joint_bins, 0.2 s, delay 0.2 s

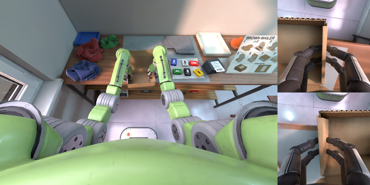R joints -7 15 41 47 50 -129 -41, 585 -121 41, -1 6 -100, -10 99 6, 14, tips 18 -17 145, 18 13 144, -18 13 144, -18 -18 145. L joints -12 11 42 52 48 -132 -24, 564 96 39, 1 0 -100, -10 100 0, 3, tips 18 10 144, 18 -9 144, -18 -10 144, -18 9 144. Torso joints 699. Base. Head 0 64. Camera 94 0 725, 44 0 -90, 0 -100 0

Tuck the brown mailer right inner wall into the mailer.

128 126 128 130 125 129 127 0 128 130 127 128 127 128 128 126 127 128 130 127 128 128 128 128 128 128 128 0 128 128 128 128 128 128 128 128 128 128 128 128 128 128 128 128 128 128
